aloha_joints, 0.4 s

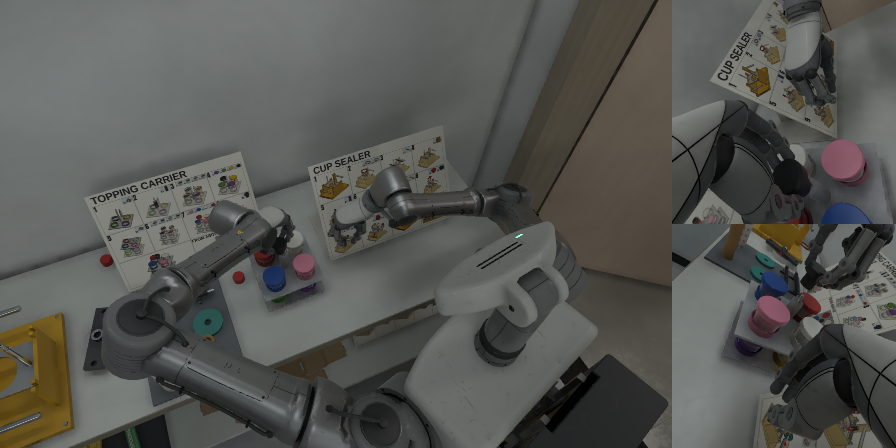R joints 36 48 -40 129 56 -73 15, 545 -127 113, 0 0 -100, 57 82 0, 11, tips 16 37 134, 26 64 135, 7 64 135, -11 44 71. L joints 98 55 -99 111 103 -31 -6, 616 52 194, 0 0 -100, -26 97 1, 34, tips 14 -24 134, 26 -75 135, 6 -75 136, -11 -47 60. Torso joints 654. Base. Camera 2 367 1203, 45 -37 -81, -65 -76 -1
[1.709, 0.958, -1.726, 1.943, 1.803, -0.539, -0.100, 0.33, 0.014, -0.024, 0.134, 0.026, -0.075, 0.135, 0.006, -0.075, 0.136, -0.011, -0.047, 0.060, 0.625, 0.844, -0.692, 2.256, 0.980, -1.283, 0.260, 0.10, 0.016, 0.037, 0.134, 0.026, 0.064, 0.135, 0.007, 0.064, 0.135, -0.011, 0.044, 0.071, 0.654, 0.000, 0.000, 0.000]

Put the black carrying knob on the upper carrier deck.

[1.717, 0.933, -1.739, 1.937, 1.778, -0.518, -0.065, 0.19, 0.012, -0.041, 0.130, 0.024, -0.067, 0.133, 0.006, -0.066, 0.133, -0.011, -0.047, 0.060, 0.625, 0.845, -0.691, 2.257, 0.982, -1.283, 0.261, 0.11, 0.016, 0.037, 0.134, 0.026, 0.064, 0.135, 0.007, 0.064, 0.135, -0.011, 0.044, 0.072, 0.653, 0.000, 0.000, 0.000]
